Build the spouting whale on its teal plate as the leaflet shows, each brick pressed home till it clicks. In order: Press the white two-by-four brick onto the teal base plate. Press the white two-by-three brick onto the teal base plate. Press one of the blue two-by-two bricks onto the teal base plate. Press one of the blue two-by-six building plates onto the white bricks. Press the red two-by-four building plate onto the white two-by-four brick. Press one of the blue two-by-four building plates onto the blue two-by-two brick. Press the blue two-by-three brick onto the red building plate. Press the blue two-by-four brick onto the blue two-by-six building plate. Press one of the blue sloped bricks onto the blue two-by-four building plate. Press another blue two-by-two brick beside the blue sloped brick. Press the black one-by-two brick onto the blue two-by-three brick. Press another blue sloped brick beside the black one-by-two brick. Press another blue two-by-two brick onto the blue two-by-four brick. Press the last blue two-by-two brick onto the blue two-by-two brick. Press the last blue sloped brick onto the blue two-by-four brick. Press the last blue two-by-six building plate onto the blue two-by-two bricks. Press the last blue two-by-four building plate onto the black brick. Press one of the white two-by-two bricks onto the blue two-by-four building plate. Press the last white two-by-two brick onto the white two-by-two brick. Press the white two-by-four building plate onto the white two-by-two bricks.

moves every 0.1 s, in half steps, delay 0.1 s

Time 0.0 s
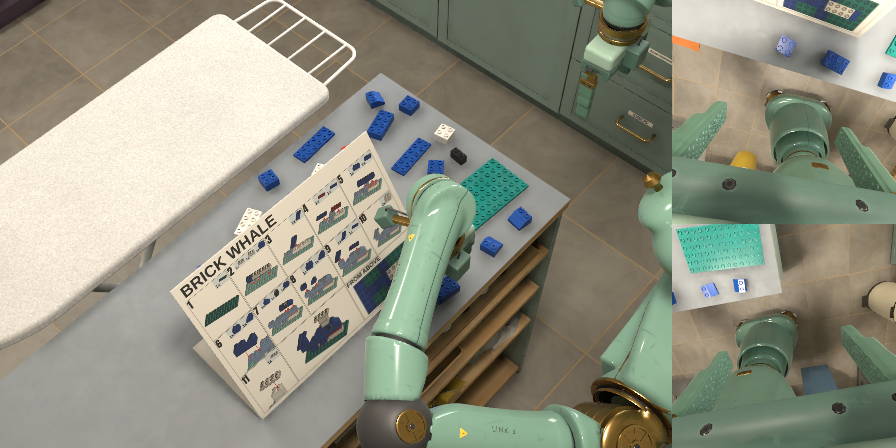C556 R586762479500600500567500574110e653731491 L515783402500600501566499575110e498744333

hold
R500500498
R500500496
R498502494496502502500 L502498498
R495504490494506504500e502504502 L502498498
R491504485492508506500e506504502
R489504479490508507500e506506504
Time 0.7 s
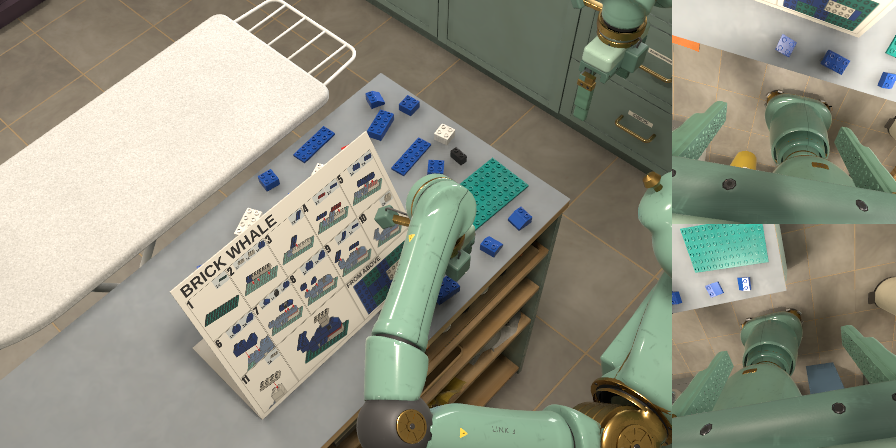C556 R585763477498600497569504572110e653732491 L516783402500600501566499575110e498744333

R487506475486510507500e504508506
R484506469481514509500e504508506
R480506463477516511500e504510506
R480504457471520510500e508514508
R479500451465524508500e506514508
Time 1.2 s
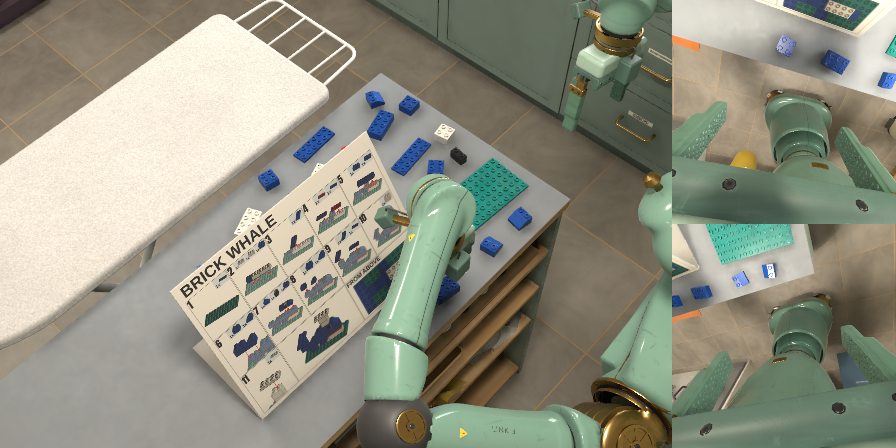C556 R581765469489597481577521561110e654733492 L516783402500600501566499575110e498744333

R475492445461528508500e504512508
R473486438458532508500e505516510
R474480434450536503500e507520512
R474470432442538499500e507518510
R472458432434542494500e509520511
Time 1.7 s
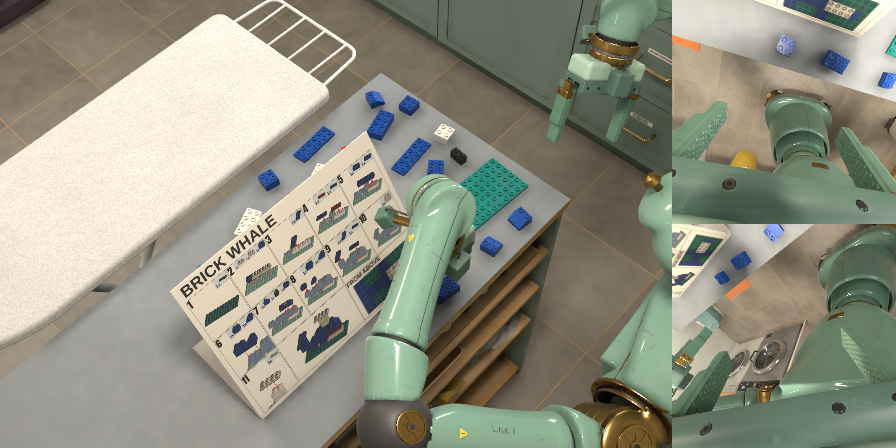C556 R573761451473580446589542517110e655738495 L516783402500600501566499575110e498744333

R470446436426546490500e511524513
R471436444423548484500e511524513
R469424454413548473500e511522511
R468418468408548467500
R463414486402548458500
